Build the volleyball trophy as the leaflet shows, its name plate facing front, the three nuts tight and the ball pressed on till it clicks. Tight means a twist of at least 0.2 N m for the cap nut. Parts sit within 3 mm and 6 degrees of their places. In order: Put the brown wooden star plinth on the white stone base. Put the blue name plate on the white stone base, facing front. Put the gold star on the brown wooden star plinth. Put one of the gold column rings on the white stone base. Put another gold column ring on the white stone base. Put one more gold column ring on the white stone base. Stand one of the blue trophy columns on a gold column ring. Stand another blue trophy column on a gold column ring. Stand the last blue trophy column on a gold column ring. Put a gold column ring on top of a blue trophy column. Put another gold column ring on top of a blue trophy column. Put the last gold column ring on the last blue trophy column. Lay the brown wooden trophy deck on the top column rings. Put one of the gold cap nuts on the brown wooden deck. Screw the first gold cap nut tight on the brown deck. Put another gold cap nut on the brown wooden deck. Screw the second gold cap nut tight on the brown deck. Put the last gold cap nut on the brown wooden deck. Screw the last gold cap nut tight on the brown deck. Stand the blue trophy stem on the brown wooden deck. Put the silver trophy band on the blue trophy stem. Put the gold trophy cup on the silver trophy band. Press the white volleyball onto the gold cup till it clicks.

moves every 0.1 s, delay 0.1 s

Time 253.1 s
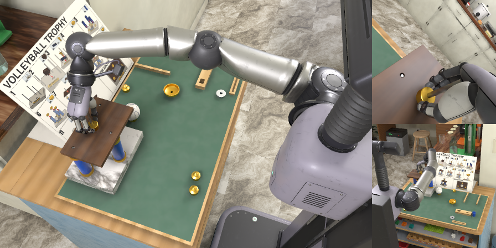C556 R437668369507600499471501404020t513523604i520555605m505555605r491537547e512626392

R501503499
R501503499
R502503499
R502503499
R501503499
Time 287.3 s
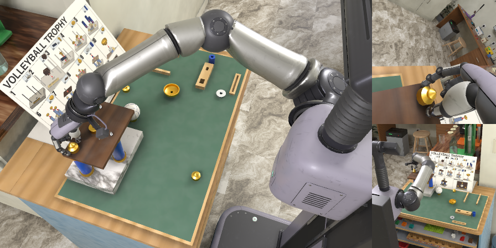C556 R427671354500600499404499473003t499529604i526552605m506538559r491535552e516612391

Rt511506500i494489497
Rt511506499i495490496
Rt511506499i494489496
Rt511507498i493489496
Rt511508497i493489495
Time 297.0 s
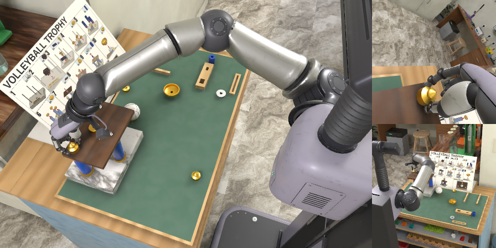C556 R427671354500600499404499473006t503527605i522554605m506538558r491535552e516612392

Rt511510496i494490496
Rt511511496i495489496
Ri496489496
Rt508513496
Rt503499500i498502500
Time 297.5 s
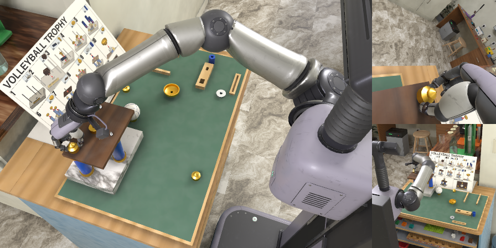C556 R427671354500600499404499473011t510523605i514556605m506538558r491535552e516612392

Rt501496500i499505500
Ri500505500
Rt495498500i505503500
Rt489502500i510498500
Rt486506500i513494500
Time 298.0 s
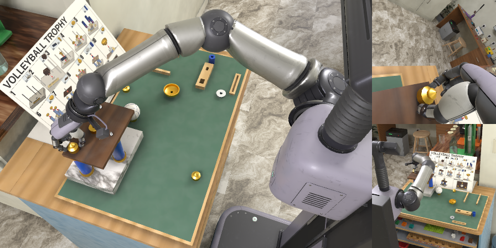C556 R427671354500600499404499473017t507520605i518561605m506538558r491535552e516612392

Rt489508500i510492500
Rt497509499i503492499
Rt506511499i497490498
Rt510513498i493488496
Rt511507499i494490497
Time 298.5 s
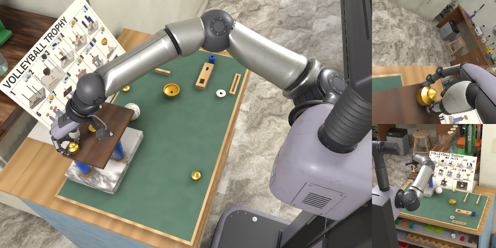C556 R427671354500600499404500473002t499530604i526552605m506538558r491535552e516612391

hold
Rt510506499i494491497
Rt511507498
Ri494490496
Rt511509497i494490496
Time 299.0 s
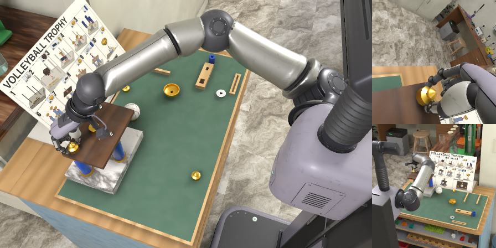C556 R427671354500600499404499473005t503528604i522554605m506538558r491535552e516612392

Rt511509497i494489496
Rt511510496i495489496
hold
Rt504498500i498501500
Rt502496500i499504500
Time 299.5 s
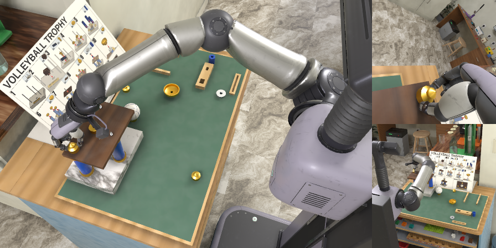C556 R427671355500600499404499473010t511524604i513556605m506538558r491535552e516612392

Rt501495500i500505500
Rt498497500i503503500
Rt491500500i508500500
Rt486504500i512496500
Rt487507500i512494500
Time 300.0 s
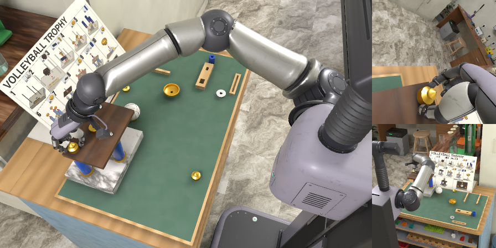C556 R427671354500600499404500473015t504521604i520559605m506538558r491535552e516612392

Rt494508500i507493500
Rt502510499i499491498
Rt509513499i494488497
Rt510512498i493487496
Rt510506499i494490497
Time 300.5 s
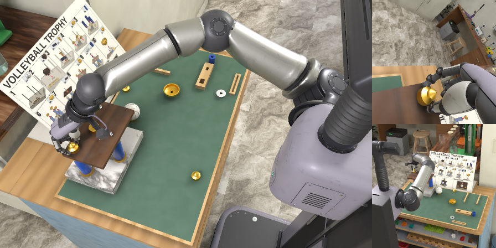C556 R427671354500600499404500473002t500530604i525552605m506538558r491535552e516612391

Rt510506499
Rt511506499i494490497
Rt511507498i494490496
Rt511508497i493490496
Rt511509497
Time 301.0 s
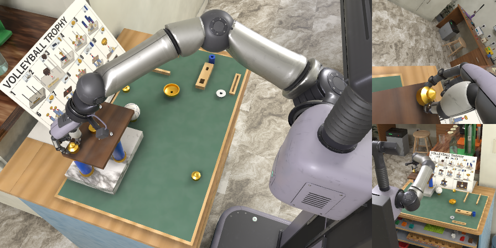C556 R427671354500600499404499473007t504527604i520555605m506538558r491535552e516612392

Rt511510496i495489496
Ri497488496
Rt508512496
Rt502497500i498503500
Rt501494500i499506500
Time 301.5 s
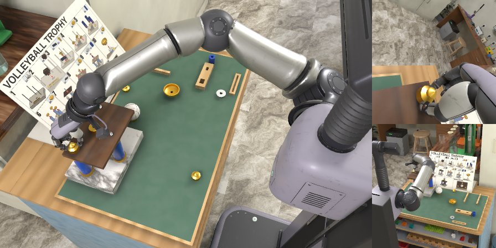C556 R427671355500600499404499473010t511524604i513556605m506538558r491535552e516612392

Rt499495500i501505500
Rt494498500i506502500
Rt489502500i512497500
Rt487506500i513494500
Rt491508500i509493500
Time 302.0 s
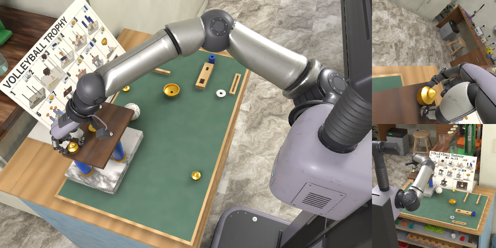C556 R427671354500600499404500473014t501522604i524558605m506538558r491535552e516612392

Rt499509500i502492499
Rt507512499i496489497
Rt510513498i493487496
Rt510507499i493490497
Rt510506499
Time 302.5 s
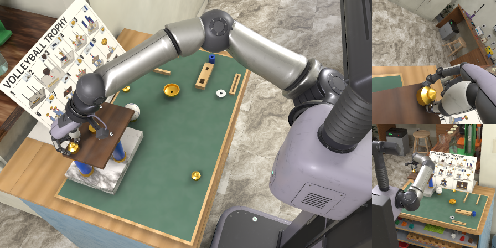C556 R427671354500600499404499473002t501530604i525553605m506538558r491535552e516612392

Rt510506499i494490497
Rt510508498i494490496
Rt510509497i494490496
Rt511509497i495489496
Rt511510496i496489496
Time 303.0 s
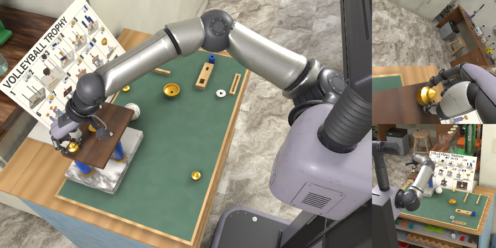C556 R427671354500600499404499473007t505527604i519555605m506538558r491535552e516612392

Ri496488496
Rt509512496
Rt503498500i497501500
Rt502495500i499505500
Rt501495500i500505500
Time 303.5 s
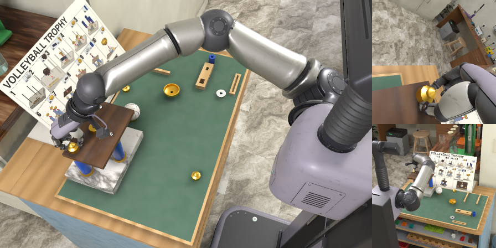C556 R427671354500600499404499473013t511523604i512558605m506538558r491535552e516612392

Rt497497500i504503500
Rt491501500i510499500
Rt486505500i513495500
Rt488507500i512493500
Rt495508500i505492500
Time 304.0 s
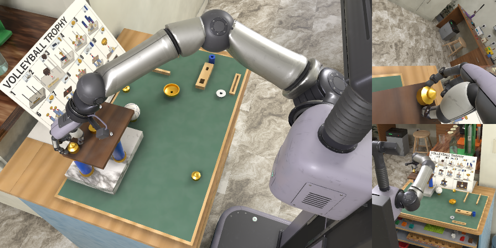C556 R427671354500600499404500473011t499523604i526556605m506538558r491535552e516612392

Rt504511499i498490498
Rt510513499i493487497
Rt511508500i493489497
hold
Rt510507499i494490496
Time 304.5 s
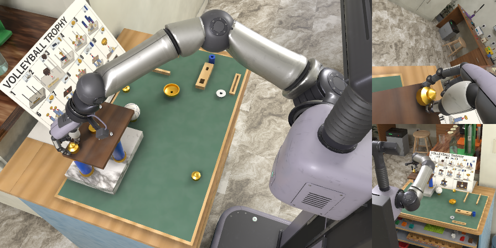C556 R427671354500600499404499473003t501529605i525553606m506538558r491535552e516612392

Rt511507498i494490496
Rt511508497i493490495
Rt511509497i493490496
Rt511510497i494489496
Rt511510496i496489496
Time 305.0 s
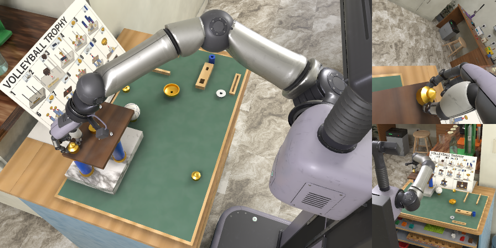C556 R427671354500600499404499473008t506526604i517556605m506538558r491535552e516612392

Rt510511496i497488496
Rt504498500i497501500
Rt502496500i498503500
Rt501495500i499505500
R501499498t499496500i502504500
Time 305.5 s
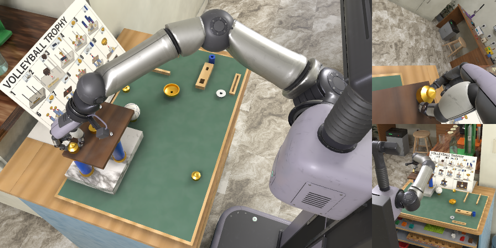C556 R427671354500600499404499473013t511522604i512558605m506538558r491535552e516612392

Rt493499500i508501500
Rt488503500i513497500
Rt487507500i513493500
Rt492508500i508492500
Rt500510500i500491499
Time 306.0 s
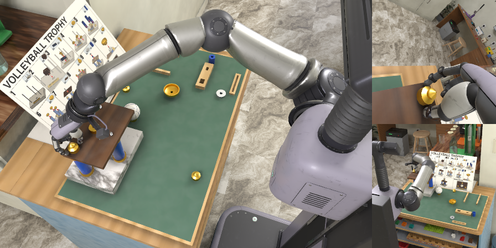C556 R427671354500600499404500473011t499523605i526556605m506538558r491535552e516612391

Rt508512499i494488497
Rt510513498i492487496
Rt511507499i494490497
Ri494490497
Rt511507498i494490496
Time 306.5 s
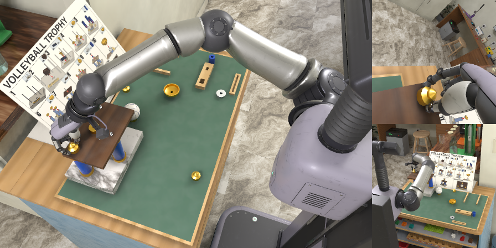C556 R427671354500600499404499473004t501529605i524553606m506538558r491535552e516612392

Rt511508498i494490496
Rt511509497i494490496
Rt511509497i494489496
Rt511510496
Ri497488496
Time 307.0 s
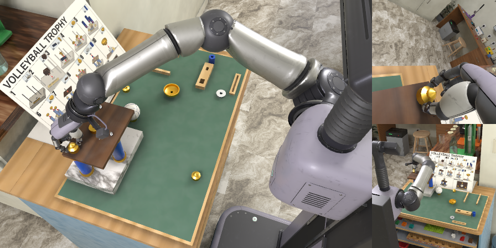C556 R427671354500600499404499473008t507526604i517556605m506538558r491535552e516612392

Rt508512496i498488496
Rt503497500i498502500
Rt502495500i499505500
Rt500495500i501505500
Rt495497500i505502500
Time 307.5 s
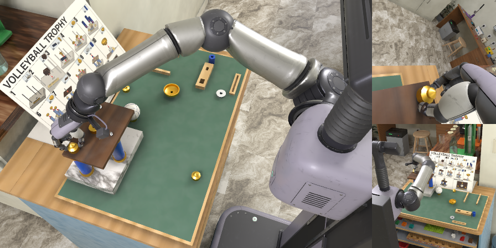C556 R427671354500600499404499473015t512521604i513560605m506538558r491535552e516612392

Rt489501500i510498500
Rt486506500i513495500
Rt489508500i510493500
Rt497509500i503492499
Rt506511499i497489498
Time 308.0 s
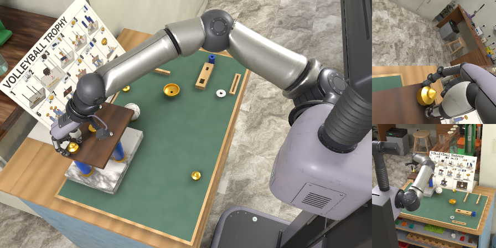C556 R427671354500600499404500473007t497526605i527554605m506538558r491535552e516612391

Rt510513498i493487496
Rt511507499i494490497
Ri494490497
Rt510506499
Rt510507498i494490496
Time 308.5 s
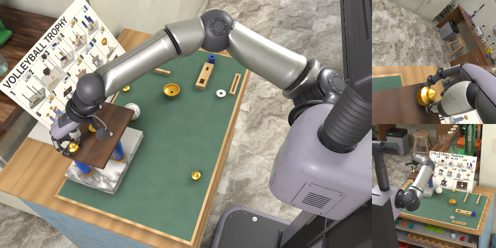C556 R427671354500600499404499473004t502529604i524553606m506538558r491535552e516612392

Rt511508498i494490496
Rt511509497i493489496
Rt511510497i494489496
Rt511511496
Ri498488496
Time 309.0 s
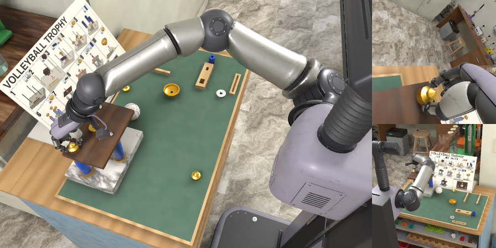C556 R427671354500600499404499473009t508525604i515556605m506538558r491535552e516612392

Rt504498500i497501500
Rt502495500i498504500
Rt502494500i500505500
Rt498496500i503503500
Rt492500500i509500500
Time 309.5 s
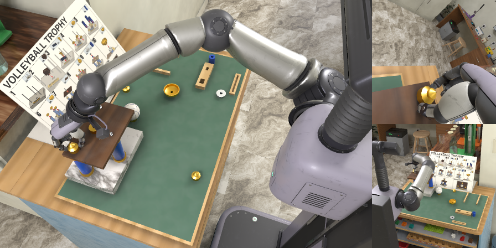C556 R427671354500600499404499473016t512520604i513560605m506538558r491535552e516612392

Rt487505500i513496500
Rt487507500i512493500
Rt493508499i506493499
Rt502510499i498490498
Rt509513499i494488497
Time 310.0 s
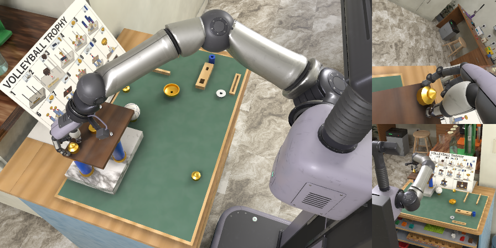C556 R427671354500600499404500473007t497526604i527554605m506538558r491535552e516612391

Rt510512498i493487496
Rt510507499i494490497
Rt510507499
Rt511506498i494490496
Rt511507498i494490496
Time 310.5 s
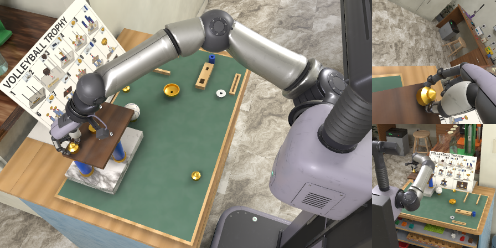C556 R427671354500600499404499473004t502529604i523553605m506538558r491535552e516612392

Rt511508497i493490496
Rt511509497
Rt511510497i495489496
Ri497488496
Rt508512496
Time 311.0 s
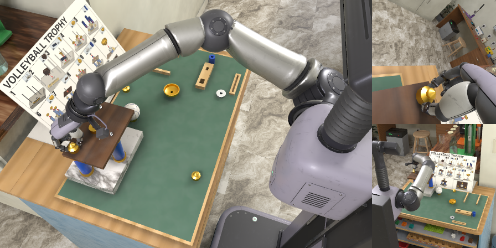C556 R427671354500600499404499473009t509525604i514556605m506538558r491535552e516612392

Rt503497500i498503500
Rt502494500i499505500
Rt500495500i501505500
Rt494498500i506502500
Rt488502500i511498500
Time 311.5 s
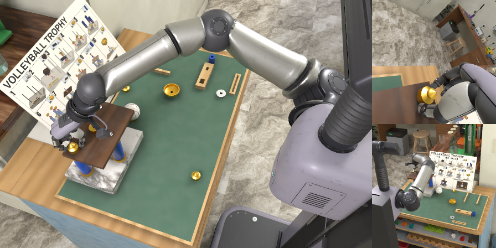C556 R427671354500600499404499473017t510520604i515561605m506538558r491535552e516612392

Rt486506500i513494500
Rt491508500i509493500
Rt499510500i502491499
Rt507512499i496489498
Rt510513498i493487496
